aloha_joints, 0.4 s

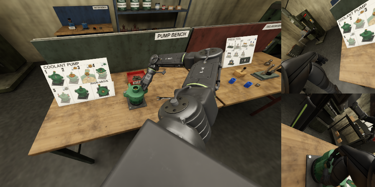R joints 53 96 -75 87 -41 76 56, 340 -483 119, 17 9 -98, -12 99 7, 14, tips 14 21 90, 14 58 92, 5 36 62, -8 34 55, -18 33 50. L joints 104 37 -91 105 68 -81 69, 560 102 305, 0 0 -100, -100 0 0, 81, tips 13 10 103, 18 -89 104, 3 -90 105, -11 -90 102, -24 -88 86. Torso joints 749. Base. Head -56 48. Camera 99 -68 598, 38 -56 -74, -83 -56 0
[1.817, 0.652, -1.583, 1.826, 1.195, -1.409, 1.206, 1.00, 0.013, 0.010, 0.103, 0.018, -0.089, 0.104, 0.003, -0.090, 0.105, -0.011, -0.090, 0.102, -0.024, -0.088, 0.086, 0.919, 1.683, -1.317, 1.526, -0.722, 1.328, 0.981, 0.18, 0.014, 0.021, 0.090, 0.014, 0.058, 0.092, 0.005, 0.036, 0.062, -0.008, 0.034, 0.055, -0.018, 0.033, 0.050, 0.749, 0.000, 0.000, 0.000, -0.970, 0.830]

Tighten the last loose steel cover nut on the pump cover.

[1.817, 0.652, -1.583, 1.826, 1.196, -1.409, 1.206, 1.00, 0.013, 0.010, 0.103, 0.018, -0.089, 0.104, 0.003, -0.090, 0.105, -0.011, -0.090, 0.102, -0.024, -0.088, 0.086, 0.917, 1.674, -1.310, 1.517, -0.730, 1.342, 0.981, 0.11, 0.014, 0.022, 0.090, 0.016, 0.049, 0.092, 0.005, 0.037, 0.062, -0.008, 0.034, 0.055, -0.018, 0.033, 0.049, 0.749, 0.000, 0.000, 0.000, -0.969, 0.830]
